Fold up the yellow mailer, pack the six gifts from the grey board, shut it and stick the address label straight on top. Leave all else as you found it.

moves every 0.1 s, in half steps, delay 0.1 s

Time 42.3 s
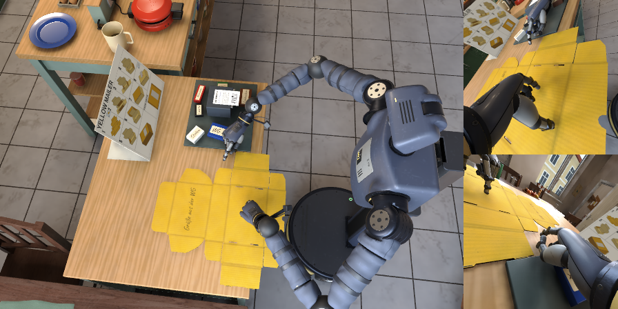C565 R495861423482592465432462437000t533578594i529609621m505540564r490538559l478537554e587802489 L518857349506600504557500418056t515502624i515406625m506457574r490460566l479461559e568807258

R500500500 L504510500500500510500i500499500
L504510500501500516500t500496501i500502500
L506508500503500520500t501491501i501507501m500500498r500500498l500500498
L506510498503500520500t501490501m500500497r500500497
L506510498503500518500t501489501i501507501m500500497r500500497l501500497
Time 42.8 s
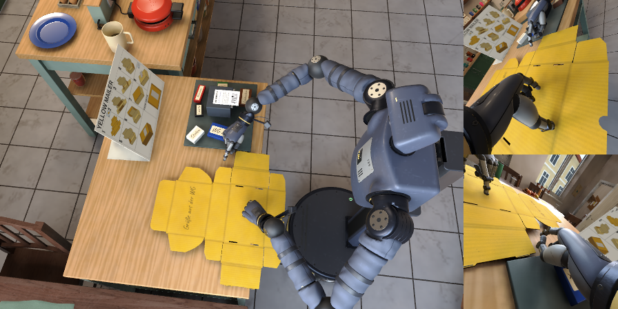C565 R496861423482592465432462437000t533578594i529609621m505540564r490538559l478537554e587802489 L519857349493600505556508418056t514503624i515408626m506457573r490460565l479461558e572808255

L504510498503500514500t501490501m500500497r500500497
R496502498 L500510500502500508500t501492501i500504500m500500497r500500497l501500498
R495510488t499500500 Lt501493501i500502500m500500497r500500497l500500498
R495518476 L498510500502500502500t501494501i499500500m500500497r500499498l500500498
R494520464t500499501 Lt501495501i500499500l500499499
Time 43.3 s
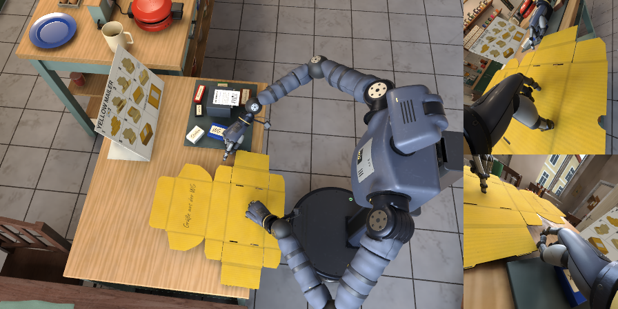C565 R495861421482592464432462437000t532579593i529609621m505540564r490538559l478537554e585803488 L519856349484599506556514418053t514502624i515412626m506456568r490460560l479460555e575809254

R494516456 Lt502499500i500494499m500500506r500500506l500500505
R496512456t501498502 Ll500501505
R496508460t501497503 L498514498502500500500t502498500m500500506
R498502468i501502500 L498514498502500496500
R499496476i503504499 L496514498502500490500t503495501l500500501
